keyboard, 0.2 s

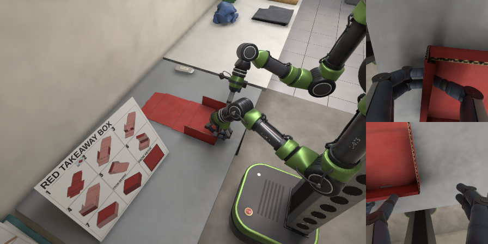R 235 752 782, 2 99 11, 46 -11 88, 117, tips 0 -68 146, 12 66 146, -12 66 147. L 159 835 625, 4 100 6, -90 0 44, 4, tips 0 10 128, 12 -11 129, -12 -11 129. Base. Camera 847, 0 76 65, 100 0 0

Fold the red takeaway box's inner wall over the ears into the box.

R> r20 w11 x1 thumb 0 1 0 L> d5 r1 s3 x4
